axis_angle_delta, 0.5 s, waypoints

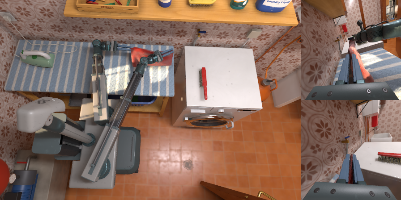R 512 670 191, 86 51 -10, 47 -84 -26, 8. L 197 675 191, 100 0 -9, -2 -98 -21, 8. Camera 348 -144 1400, 1 33 -95, 100 3 2

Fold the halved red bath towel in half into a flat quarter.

right position: 0.1 7.6 0.7; rotation: 0.10 -0.19 0.98 7.8; gripper: 0.5
left position: 0.0 7.8 0.6; rotation: 0.86 -0.52 0.04 3.5; gripper: 0.6
